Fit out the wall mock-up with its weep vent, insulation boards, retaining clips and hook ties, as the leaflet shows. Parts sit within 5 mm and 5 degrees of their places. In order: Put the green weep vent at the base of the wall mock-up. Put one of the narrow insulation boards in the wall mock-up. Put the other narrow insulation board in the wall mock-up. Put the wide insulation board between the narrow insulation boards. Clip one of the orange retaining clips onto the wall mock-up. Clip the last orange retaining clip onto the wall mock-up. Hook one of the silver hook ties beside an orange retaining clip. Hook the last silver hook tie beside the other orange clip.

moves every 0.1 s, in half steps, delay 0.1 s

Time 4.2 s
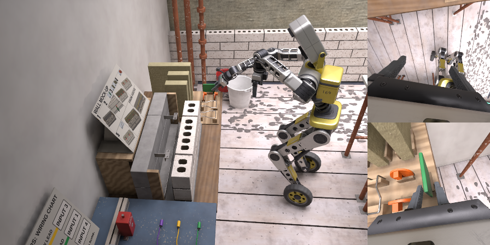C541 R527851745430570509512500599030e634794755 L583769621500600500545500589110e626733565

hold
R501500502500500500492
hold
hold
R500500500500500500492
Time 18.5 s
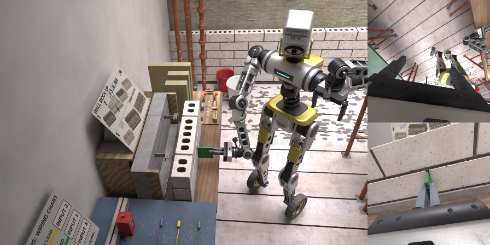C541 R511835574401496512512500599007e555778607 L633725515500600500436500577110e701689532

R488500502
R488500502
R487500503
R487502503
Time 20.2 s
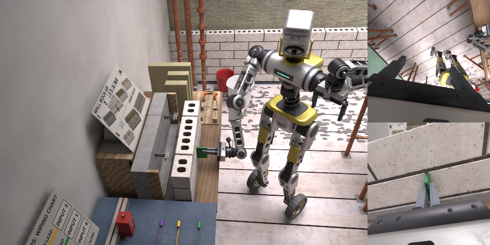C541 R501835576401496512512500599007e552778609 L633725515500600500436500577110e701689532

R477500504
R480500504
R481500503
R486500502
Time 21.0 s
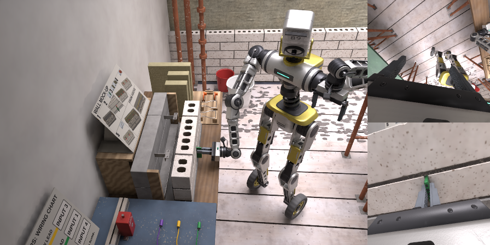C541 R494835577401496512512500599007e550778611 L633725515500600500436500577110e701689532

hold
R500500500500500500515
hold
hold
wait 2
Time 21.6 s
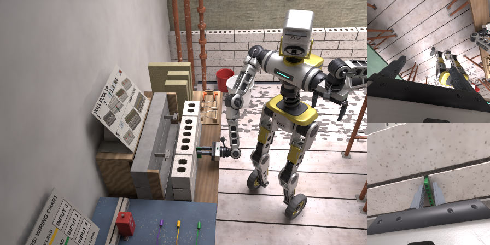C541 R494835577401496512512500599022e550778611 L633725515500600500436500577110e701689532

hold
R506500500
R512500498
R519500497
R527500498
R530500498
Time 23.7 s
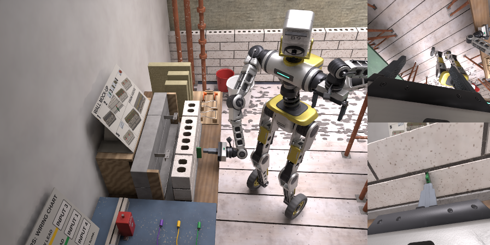C541 R503835575401496512512500599000e552778609 L633725515500600500436500577110e701689532

R484500503
R481500503
R481502503
R480502501
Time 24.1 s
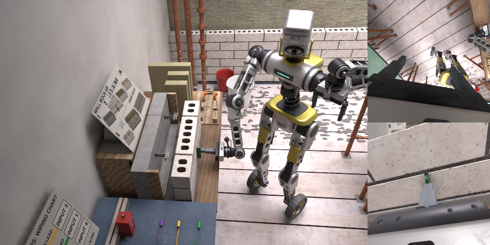C541 R499835576401496512512500599000e551778610 L633725515500600500436500577110e701689532

R480500501
R481500503
R484500503
R488500502
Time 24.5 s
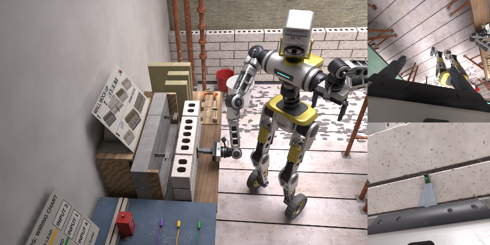C541 R494836576401496512512500599000e550778611 L633725515500600500436500577110e701689532

R491500502
hold
hold
hold
R513498497499500496500
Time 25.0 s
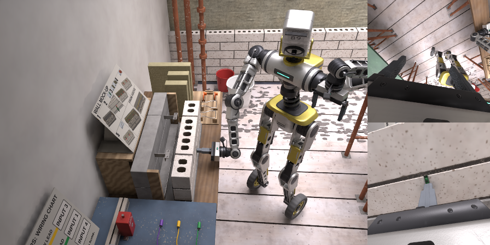C541 R493836577401496512512500599000e550778611 L633725515500600500436500577110e701689532

R527494495498500491500
R546490492497502484500
R558486490497502479500
R550480491498498476500
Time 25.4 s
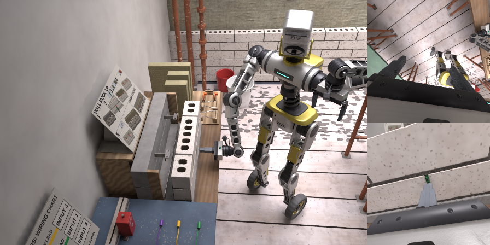C541 R501834575401505512513500599000e545771609 L633725515500600500436500577110e701689532

R536474496498496473500
R524468501499494472500e449442517
R518464503499492472500
R515460505499492472500
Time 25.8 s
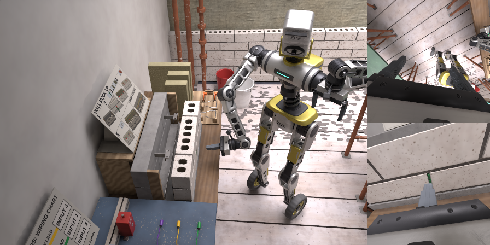C541 R508829575403523509509499600000e538761610 L633725515500600500436500577110e701689532

R515458508499492472514
R515454508499490472509
R513452510499490472500
R512450511499490472507
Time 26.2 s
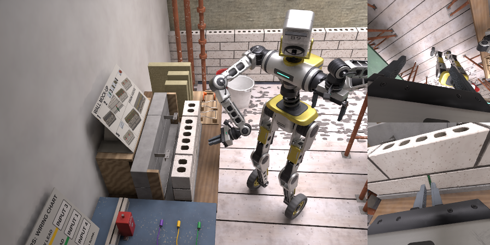C541 R512820576410544502501498600008e527747617 L633725515500600500436500577110e701689532

R510448512501492470515
R512450514502492472500
R511452517501490473508
R510454518499490472500
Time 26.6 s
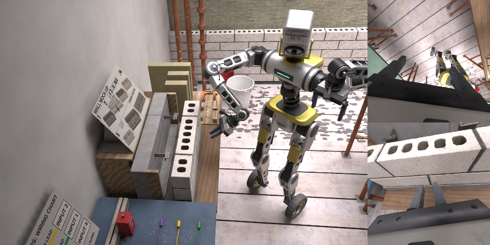C541 R515808579422563496493498600023e520733628 L633725515500600500436500577110e701689532

R509456516501492470507
R507458515504490473500
R509458516506486474508
R511458517508486475500
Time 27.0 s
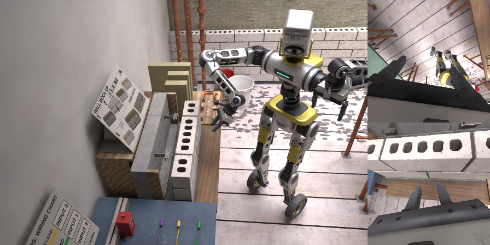C541 R517798583438578491485499599038e516724642 L633725515500600500436500577110e701689532

R510460518508486475508
R510462518508486475500
R510460521510486475508
R509460523510486475500
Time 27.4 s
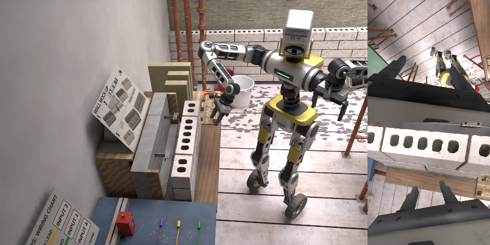C541 R519789587455589490474498597054e515718655 L633725515500600500436500577110e701689532

R508460522508486475508
R510460521508484475500
R511462522510484475508
R509462523510486475500
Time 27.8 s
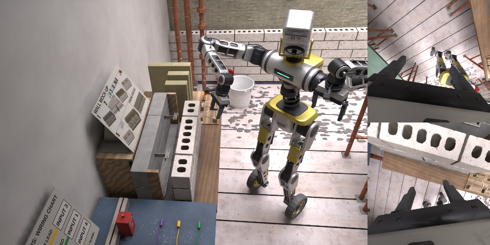C541 R522779592476597493461497592078e516715666 L633725515500600500436500577110e701689532

R509464523508486475500
R508466522507486478500
R507470520507488481500
R506478516505492485500
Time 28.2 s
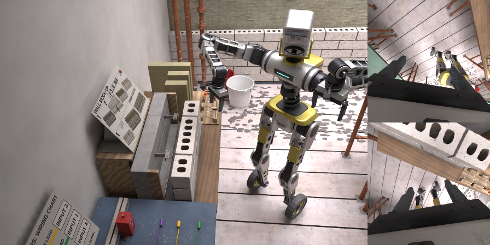C541 R523772597492600497452499588078e517715670 L633725515500600500436500577110e701689532

R503486510505496490505
R502494506502498496500
hold
R500500500500500500497
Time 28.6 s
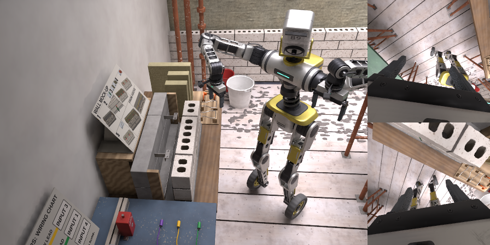C541 R524769599500600500448500585083e517715671 L633725515500600500436500577110e701689532

hold
hold
hold
hold
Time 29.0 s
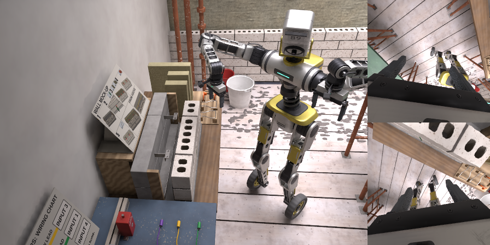C541 R524769599500600500448501585083e517715671 L633725515500600500436500577110e701689532

hold
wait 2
B502500496
B511500483
B524499465
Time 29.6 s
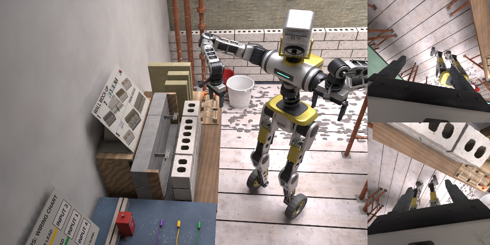C541 R524768600500600499449500586080e517715673 L632725514500600500436500577110e698689530

R494504500 L492502497 B534498450
B540498441
B542498438
B540498441
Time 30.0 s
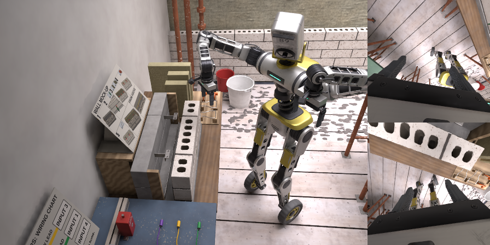C541 R508769609500600499463500593080e513715682 L602725507500600500449500586110e667689511

B533498451
B522499467
B510500484
L508498501 B504500491
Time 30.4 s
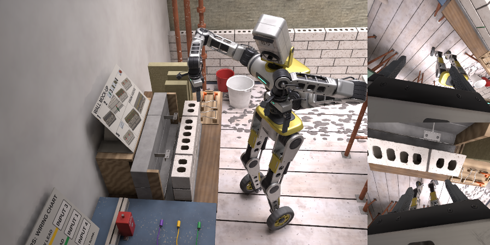C541 R497769618500600499475501597080e512715689 L576725504500600500461500592110e645689501

R504498499 B507500482
B516500466
B524499451
R496502501 L493502501 B529498440
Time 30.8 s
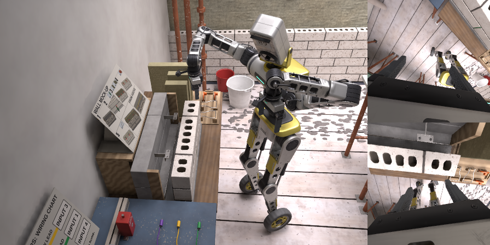C541 R494769624500600499482500598080e514715695 L565725505500600500468500595110e630689496

B531498433
B532498431
B532498432
B529498438
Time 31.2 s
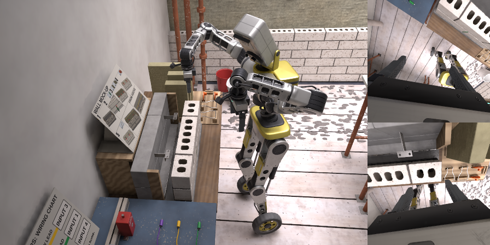C541 R487769641500600499500501600080e519715706 L535725512500600500485500599110e602689491

B525499447
B519499459
B512500474
B504500489
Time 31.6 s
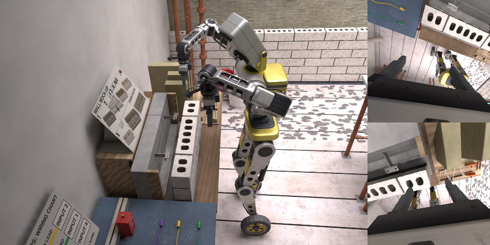C541 R483769658500600499518501598080e526715717 L507725523500600500503500600110e568689491

R500498497 L505500496
hold
hold
hold
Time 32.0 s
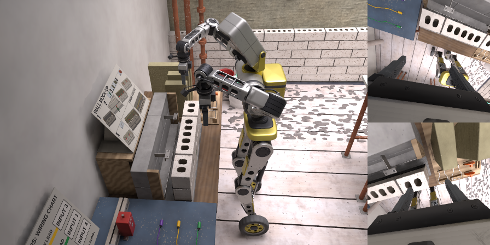C541 R483768659500600500519501598080e526715717 L507725523500600500504500600110e569689490

hold
hold
R495500507
R487502516
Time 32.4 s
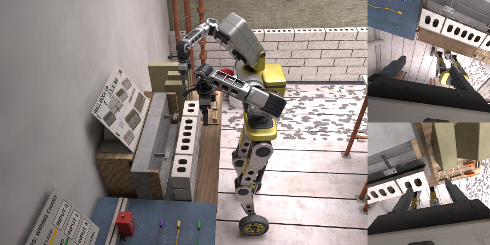C541 R483769659500600500519500598080e526715717 L507725523500600500504500600110e568689490

R481506527500498500500
R476510536
R473512542500498500500
R469514544500498500500
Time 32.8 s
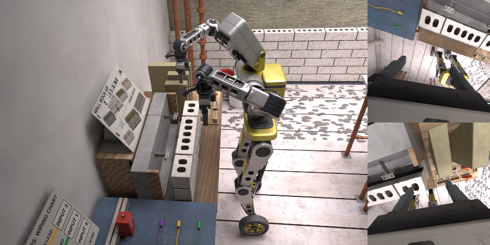C541 R478770665500600499518501598080e527717718 L507725523500600500504500600110e568689490

R469520544500496500500
R470524542
R471530540503496500500
R475536535
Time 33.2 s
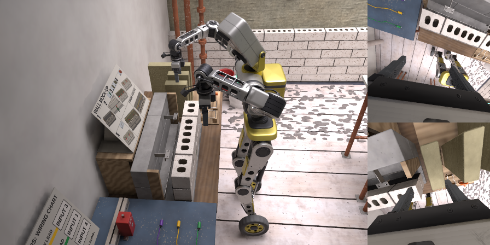C541 R471776676500600500515500599080e528721720 L507725523500600500504500600110e568689490

R480544525501496502500
R486550517
R491554511500498500500e493512498
R494554505
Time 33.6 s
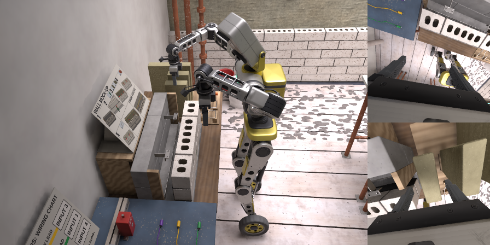C541 R467787680500600500512500599080e527724720 L507725523500600500504500600110e568689490

R496550501
R498544501
R500532500
R500522500
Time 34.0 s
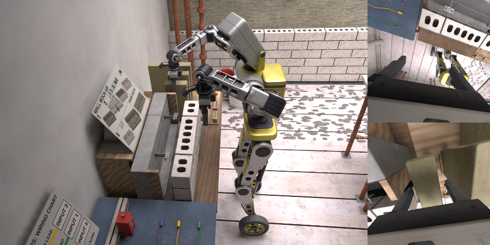C541 R466795681500600500512500599080e526727719 L507725523500600500504500600110e568689490

R502510499
hold
hold
hold
R500500500500500500475
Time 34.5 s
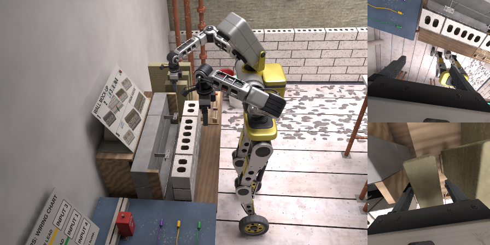C541 R467797680500600500512500599080e525728719 L507725523500600500504500600110e568689490

R499500498500500500460
R500500497500500500460
R500500497500500500490
R500500500500500500490
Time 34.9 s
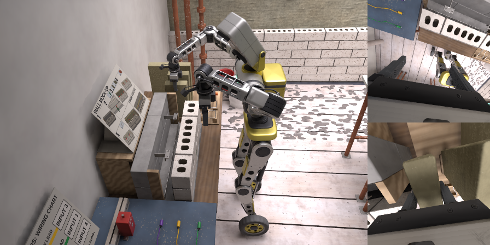C541 R467797680500600501512499599049e525728719 L507725523500600500504500600110e568689490

R500500500500500500490
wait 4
R500488500
R500472500
R500450500
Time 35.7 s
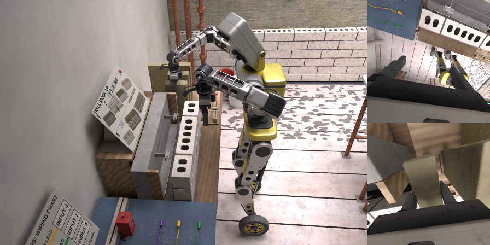C541 R467796680500600501512499599050e525727719 L507725523500600500504500600110e568689490

R502434499
R506424500
R510420499
R517422499e517470504
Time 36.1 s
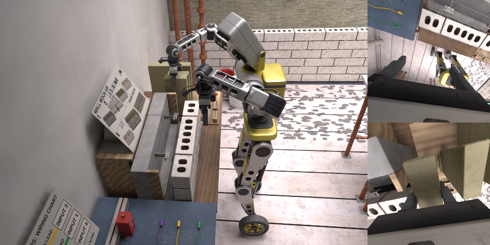C541 R467783680500600501512499599050e527724720 L507725523500600500504500600110e568689490

R523426496
R530426495
R535426494497500500500
R536426493497502500500
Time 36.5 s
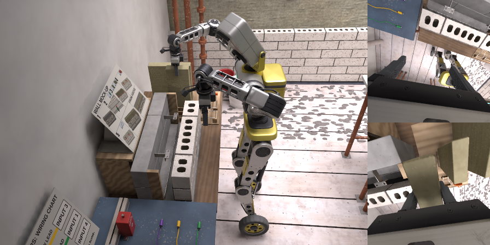C541 R472766679500600501512499599050e531718721 L507725523500600500504500600110e568689490

R535426494500506500500
R533426493500512500500e516470497
R533426490500516500500
R533426490500518500500
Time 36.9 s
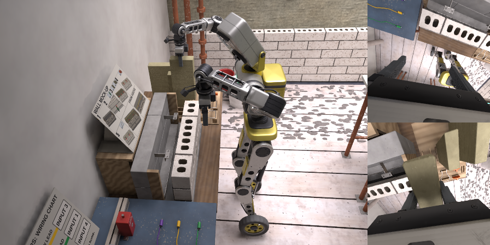C541 R481748678500600499519501598050e536711722 L507725523500600500504500600110e568690490

R535428491500518500500
R531436490500522500500e513468494
R527448488500524500500e515460490
R515470487500526500500
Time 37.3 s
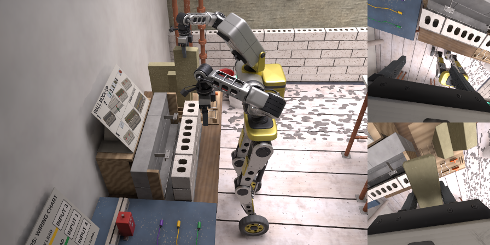C541 R488733676500600499534501594050e539704720 L507725523500600500504500600110e568689490

R504490486500528500500
R500498484500530500500
R501500483500528500500
R502500480500528500500
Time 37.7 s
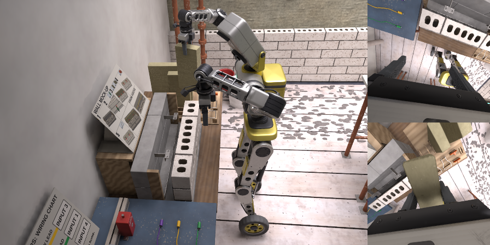C541 R489731672500600500554500584050e538702719 L507725523500600500504500600110e568689490

R501500476500528500500e498484488
R498500473500528500500
R497498471500528500500
R497498469500528500500
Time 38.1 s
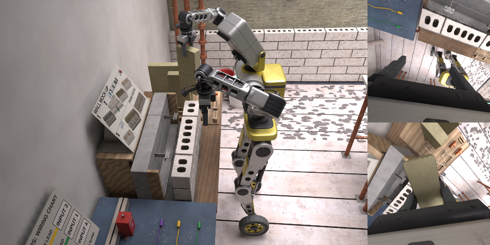C541 R489731668500600500568500573050e537699717 L507725523500600500504500600110e568690490

R497498466500528500500
R497500463500528500500
R496500461500530500500
R496500461500530500500
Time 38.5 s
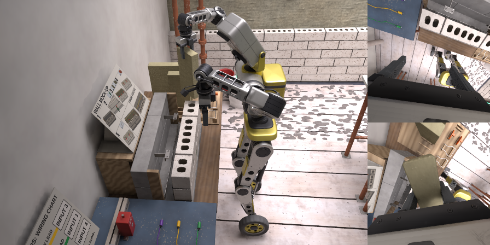C541 R489731659500600500584500554050e534695711 L507725523500600500504500600110e568690490

R496498459498528501500e489476475
R496498456500528500500
R497498453500528500500
R494500450500528500500
